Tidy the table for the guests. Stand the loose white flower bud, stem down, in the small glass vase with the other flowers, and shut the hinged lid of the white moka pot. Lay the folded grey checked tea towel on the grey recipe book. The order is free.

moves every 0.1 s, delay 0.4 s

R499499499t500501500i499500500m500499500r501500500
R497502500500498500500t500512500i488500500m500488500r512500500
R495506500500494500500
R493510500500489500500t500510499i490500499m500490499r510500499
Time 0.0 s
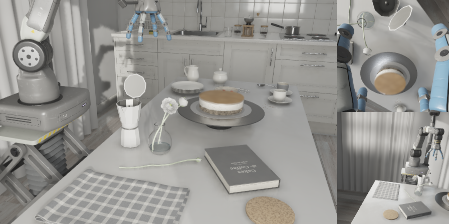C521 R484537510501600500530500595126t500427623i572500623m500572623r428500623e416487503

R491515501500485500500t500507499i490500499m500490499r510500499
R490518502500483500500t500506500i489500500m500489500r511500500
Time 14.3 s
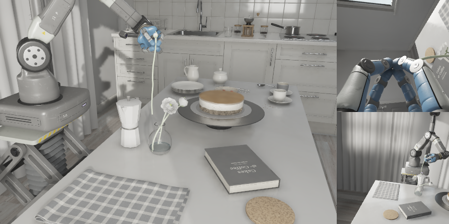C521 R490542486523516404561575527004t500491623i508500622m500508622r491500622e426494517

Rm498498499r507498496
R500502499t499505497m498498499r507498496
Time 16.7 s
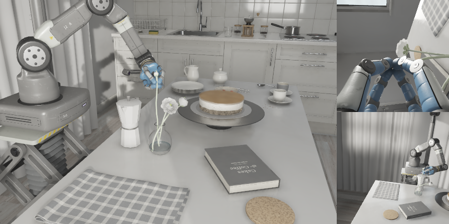C521 R491573486522514404565571526004t500491624i508500622m500508622r491500622e440510524

R499499499t500503499i498499499m499499499r503499498
Rt500500499i500500501m500499500r500500499
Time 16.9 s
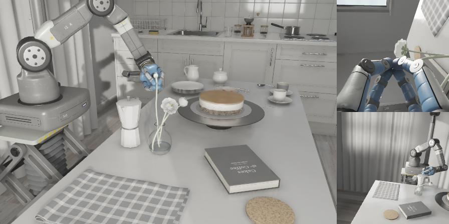C521 R491574486522514404566571526004t500491623i508500622m500508622r491500622e441511524

Rt500498500i502500500m500502500r498500500
Rt500496500i504500500m500505500r496500500
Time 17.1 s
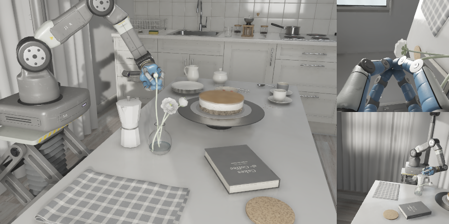C521 R491573486522514404566571526004t500491623i508500622m500508622r491500622e441511524

Rt500489500i512500500m500512500r490500500
Rt500477499i523500501m500522501r476500500
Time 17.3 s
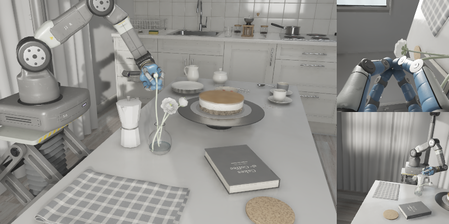C521 R491573486522514404566571526004t500491624i508500622m500508622r491500623e441511524

Rt500482499i520500501r481500501
Rr488500500
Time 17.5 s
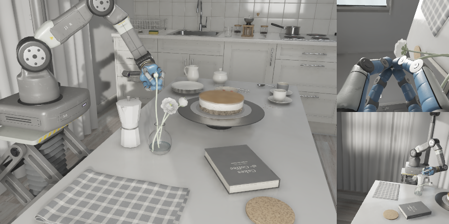C521 R491574486522514404566571526006t500489624i508500622m500509622r489500623e441511524

Rr496500500
hold
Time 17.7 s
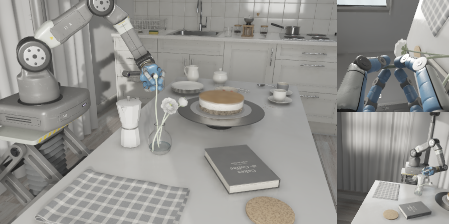C521 R491574486522514404566571526019t500483624i514500622m500515622r484500622e441511524

R498498504
R496495511
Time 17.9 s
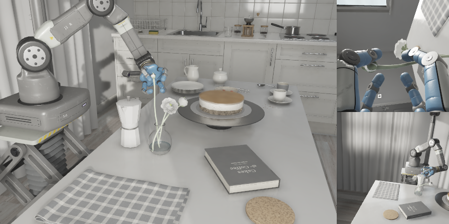C521 R491574486522514404566571526045t500469623i528500623m500528623r470500623e441511524

R494493518
R493492522
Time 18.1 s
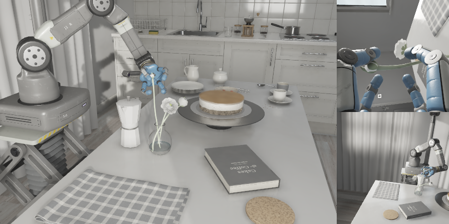C521 R491574486522514404566571526050t500468623i531500623m500531623r469500623e441511524

R494492520
R495494515
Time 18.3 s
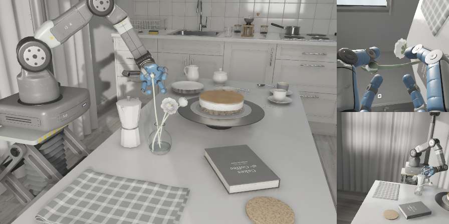C521 R491573488522514404566571526050t500468623i532500623m500531623r469500623e440511524

R496496509
hold
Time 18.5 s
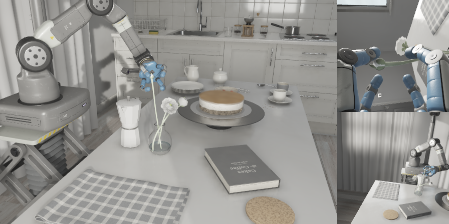C521 R490572492522514404566571526050t500468623i532500623m500531623r469500623e439511526

hold
hold
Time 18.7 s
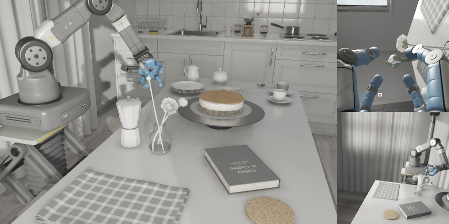C521 R489570497523514404566571526050t500468623i532500623m500531623r469500623e438510529

R495497506
R491495513
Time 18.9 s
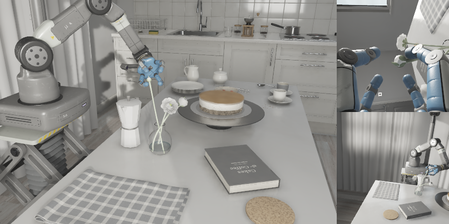C521 R488570498522514404566571526050t500468623i532500623m500531623r469500623e437510530

R490492521501500500500
R490487523503500501500
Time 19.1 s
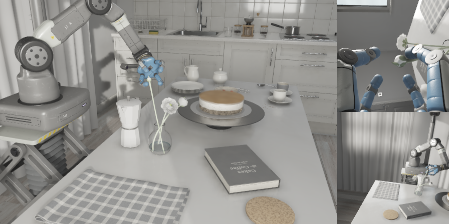C521 R488570498522514404566571526050t500468623i532500623m500531623r469500623e437510530

R495480513509499503500
R500475499515499505500
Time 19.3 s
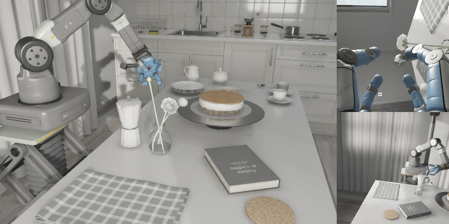C521 R487569500522514404565571526050t500468623i532500623m500531623r469500623e436510530

R504473484517499506500
R506474473517499506500
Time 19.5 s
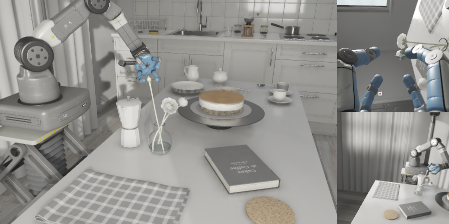C521 R485568506523515404565571527050t500468623i532500623m500531623r469500623e435510532

R505480466517499507500
R503487462517499507500
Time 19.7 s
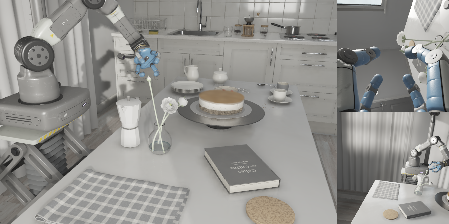C521 R485563508523524406563570533050t500468623i532500623m500531623r469500623e431506532

R501495459517499507500
R498503457516498507500
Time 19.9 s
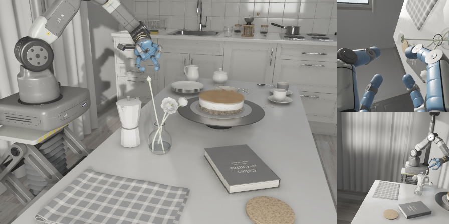C521 R486558504522537410559568543050t500468623i532500623m500531623r469500623e427499526

R495511456516498507500
R492518456517499508500
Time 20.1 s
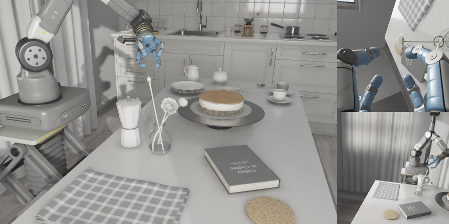C521 R487554496521550416555565552050t500468623i532500623m500531623r469500623e423493518

R491523457517498507500
R490527458516498507500
